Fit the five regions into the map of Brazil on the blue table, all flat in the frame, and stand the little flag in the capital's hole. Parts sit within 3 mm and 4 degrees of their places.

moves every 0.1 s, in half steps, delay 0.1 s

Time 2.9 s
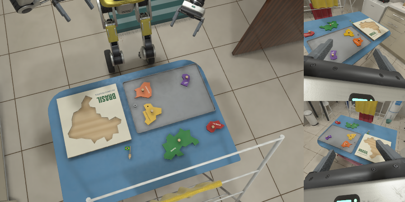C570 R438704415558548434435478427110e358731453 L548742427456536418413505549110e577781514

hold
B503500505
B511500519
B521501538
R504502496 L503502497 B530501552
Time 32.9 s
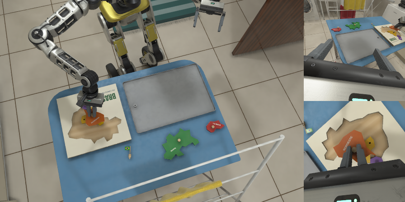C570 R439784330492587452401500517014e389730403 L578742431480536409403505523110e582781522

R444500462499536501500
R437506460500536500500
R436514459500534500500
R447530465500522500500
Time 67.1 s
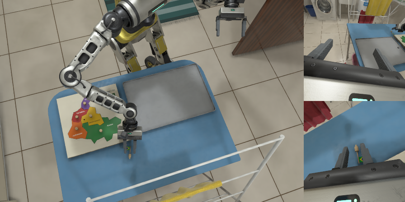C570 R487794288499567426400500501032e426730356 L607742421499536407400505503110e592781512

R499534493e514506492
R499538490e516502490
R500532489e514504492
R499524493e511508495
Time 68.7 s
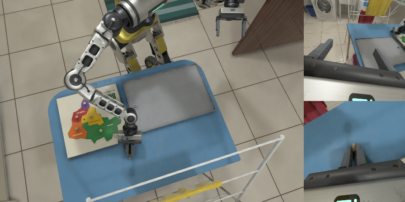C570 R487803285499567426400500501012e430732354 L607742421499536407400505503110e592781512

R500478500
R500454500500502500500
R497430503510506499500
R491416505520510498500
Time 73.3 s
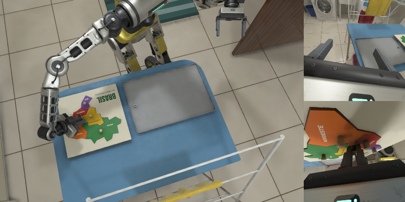C570 R427798330548573548429501571014e412726367 L607742421499536407400505503110e592781512

hold
hold
R497496497
R493488493
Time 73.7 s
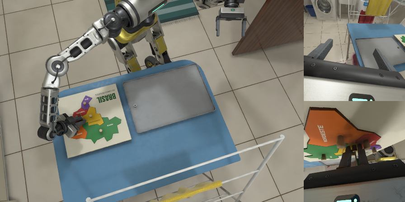C570 R427798330548573548429501571018e412726367 L607742421499536407400505503110e592781512

R488478487
R482468481
R479452478497500503500
R482434481494500508500
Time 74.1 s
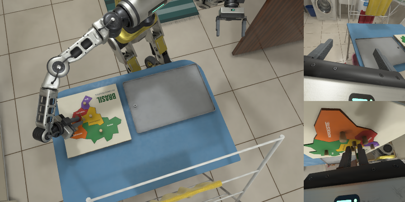C570 R424792327548573548429501570018e413726366 L607742421499536407400505503110e592781512

R486440488494500508500
R493468496
hold
hold
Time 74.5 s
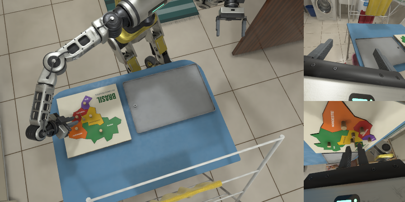C570 R421782324545577545429500571018e411724368 L607742421499536407400505503110e592781512

hold
hold
hold
R501502501
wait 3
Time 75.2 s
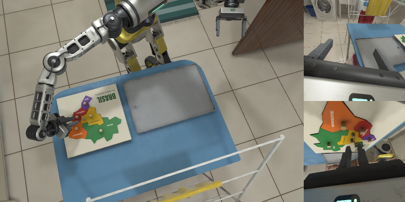C570 R422783325545577546429500570018e411724368 L607742421499536407400505503110e592781512

R499466499493500507532
R499432499484500515500
R499428499484500515500e467496540
R499444499487502512500e481502524
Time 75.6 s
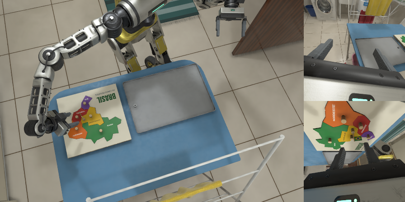C570 R421774324539583540429500570050e407723373 L607742421499536407400505503110e592781512

R500460497493500507500e491500514
R499472501497500503500e494500506
R500486500499500501500
hold
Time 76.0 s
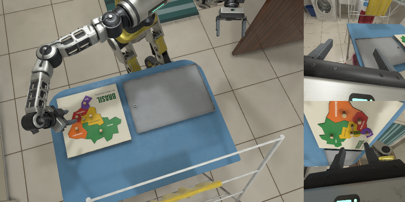C570 R421766324536587535429500571050e404723377 L607742421499536407400505503110e592781512

hold
hold
hold
hold
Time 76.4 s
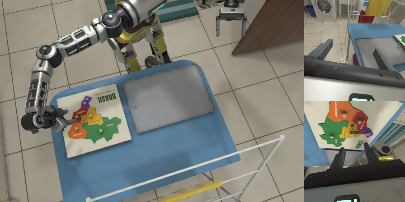C570 R421766324535587535429500571050e404723377 L607742421499536407400505503110e592781512

hold
hold
hold
hold
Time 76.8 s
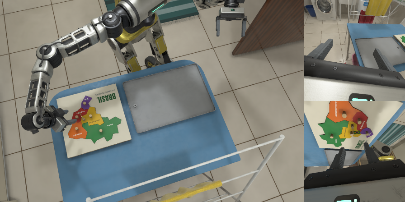C570 R421766324535587535429500571050e404723377 L607742421499536407400505503110e592781512

done
